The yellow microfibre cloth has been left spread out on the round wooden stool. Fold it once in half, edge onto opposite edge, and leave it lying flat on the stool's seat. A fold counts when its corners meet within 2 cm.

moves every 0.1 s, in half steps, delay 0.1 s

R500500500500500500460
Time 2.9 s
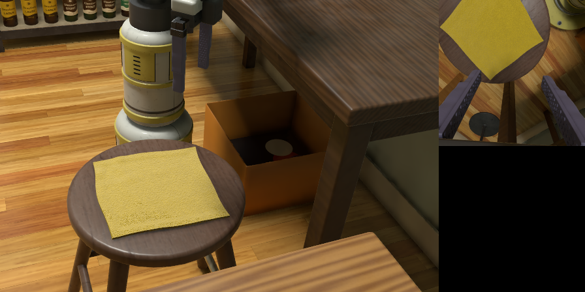C537 R498612445500600500540500591080e491482472

R499504486500496500460
R497510466502490500460
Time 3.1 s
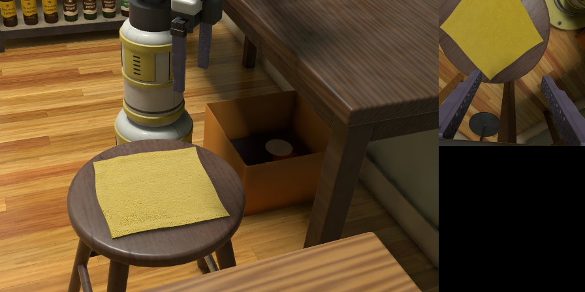C537 R498613444500600500540500592072e491482472

R494516448504484500460
R493524432504476500471
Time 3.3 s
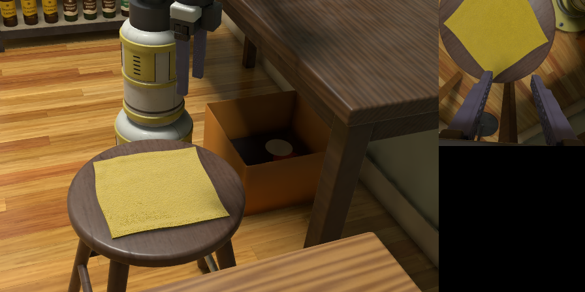C537 R497614440500600501536499593043e490484470

R492532424506472498500
R492536422506468498500
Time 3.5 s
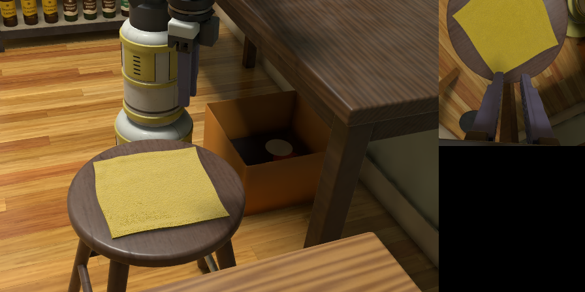C537 R497617432500600503526497596021e489489467

R492542428504466500500
R493546434504468500500
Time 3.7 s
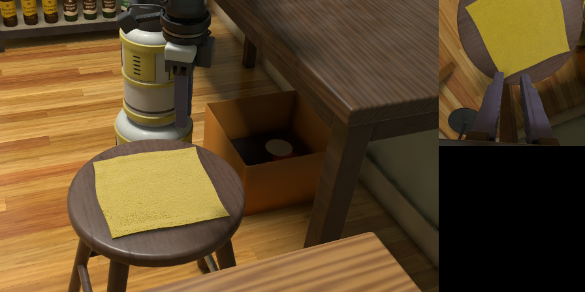C537 R496621423501600506514494599021e488497462

R494548444506468498500
R494552454506466498500
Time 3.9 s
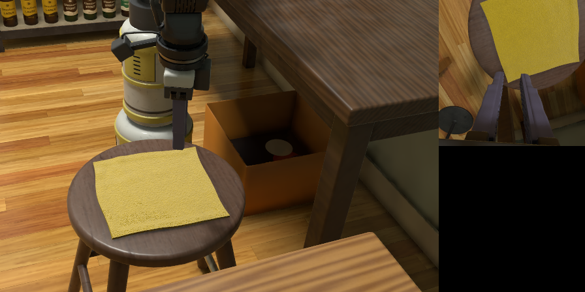C537 R495626416500600508501492600021e487506458

R495556466504466500500
R496558474504468500500
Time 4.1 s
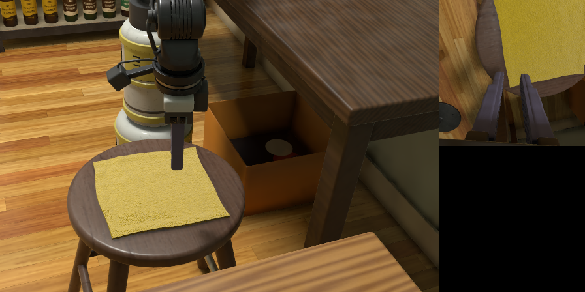C537 R494632412500599511488489599021e486516456

R499554484504472498500
R497546492504476498500
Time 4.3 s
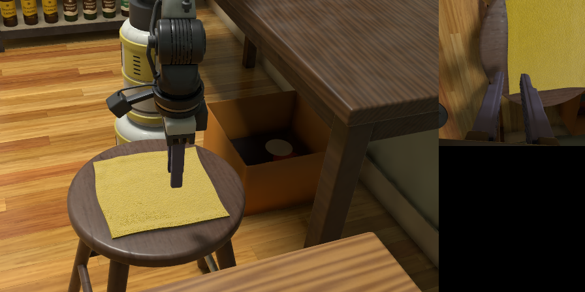C537 R494639409498599513476487596021e486525454

R500530496502484500500
hold
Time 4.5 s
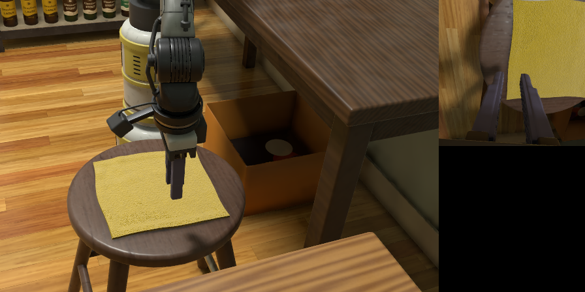C537 R494643409498599514468486594021e486532454

hold
R500500500
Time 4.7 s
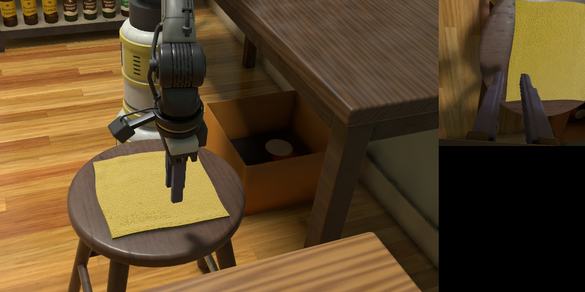C537 R494644409497599514467486593021e487534454

hold
R498522502
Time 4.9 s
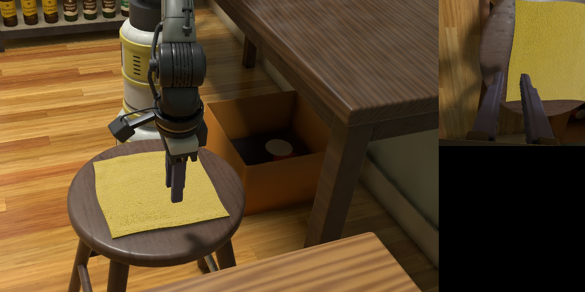C537 R494644409497599514467486593021e487534454

R498556506
R499574508
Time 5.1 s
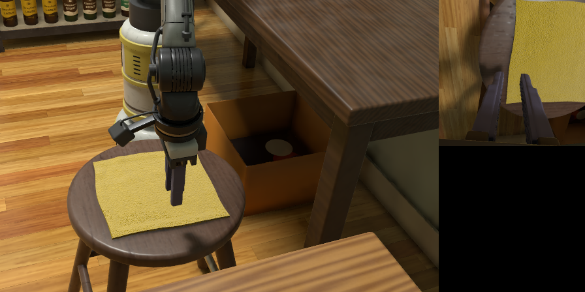C537 R494648409497599514467486593021e487536454

R499572508
R499562508
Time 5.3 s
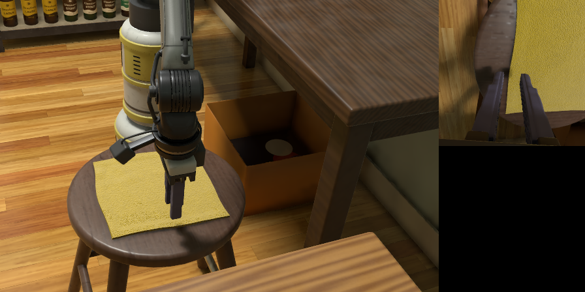C537 R494656410497599514467486593021e486544455

R498550506
R500534504
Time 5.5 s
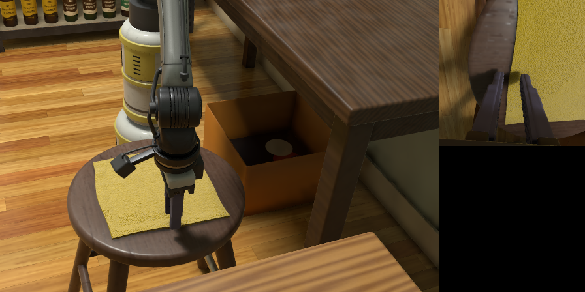C537 R493661411497599515467485593021e486552457

R500522502
R500512500
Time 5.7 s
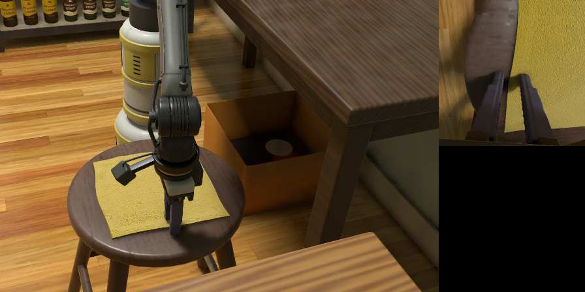C537 R493666411497599514467486593021e486557458

hold
hold
R498506502500500500480
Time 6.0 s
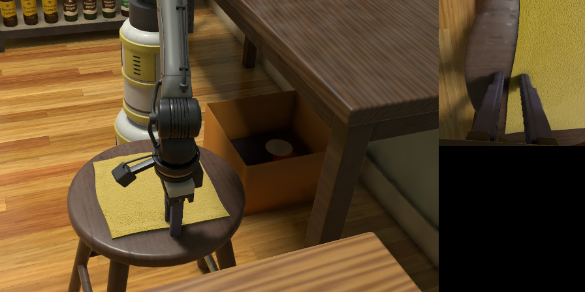C537 R493666411498599514467486593020e486558458

hold
hold
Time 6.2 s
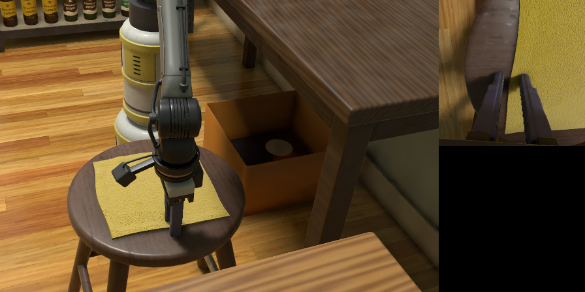C537 R493666411498599514467486593020e486558458

hold
hold
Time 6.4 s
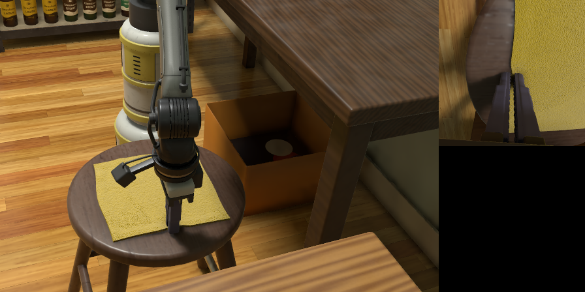C537 R493666411498599514467486593004e486558458

hold
R497494512496500498500
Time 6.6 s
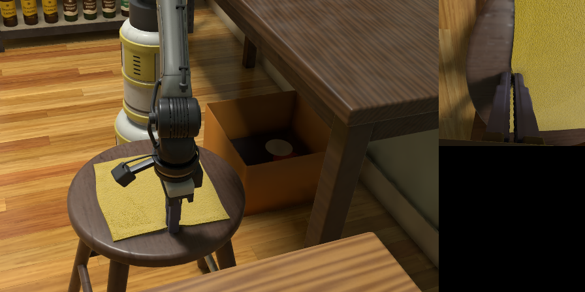C537 R493666411498599514467486593004e486558458

R494482521490500499500
R487476537486500497500
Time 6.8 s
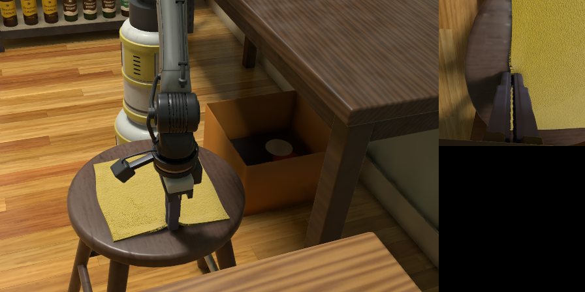C537 R493665411498599512467488594002e486554457

R482472552484500495500
R477476564488500497500
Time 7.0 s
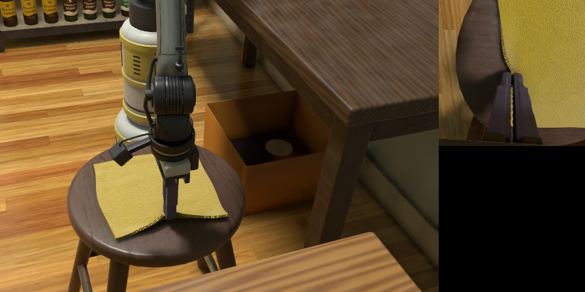C537 R491662417499600505467495594002e486543456

R475484568494500500500
R475492570498500500500
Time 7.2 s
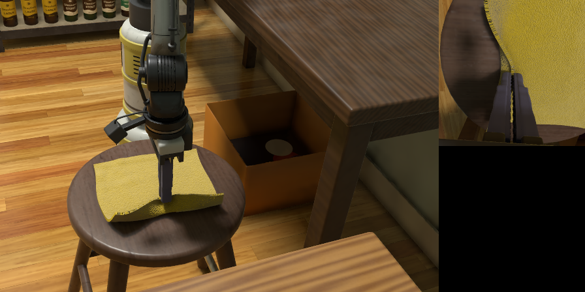C537 R489660424500600501467499594002e484533456

R477496566
R485498539
